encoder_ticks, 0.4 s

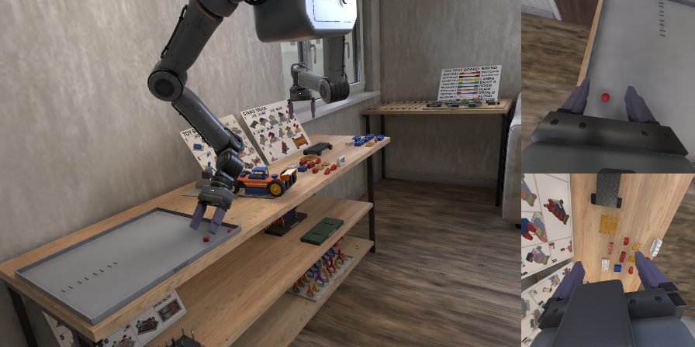R joints 2 8 34 100 18 -107 18, 359 -523 984, 0 0 -100, -94 -34 0, 94. L joints 52 10 -141 82 -81 -32 102, 195 331 810, -1 71 -71, 100 1 0, 64. Torso joints 613. Base. Camera -574 986 1250, 60 -74 -29, -79 -60 -11
2074,2136,2436,3181,2257,835,2251,94,2643,2166,440,2979,1126,1685,3204,64,613,0,0,2048

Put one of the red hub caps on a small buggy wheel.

2074,2136,2436,3181,2257,835,2251,94,2606,2147,432,2901,1162,1684,3161,30,613,0,0,2048
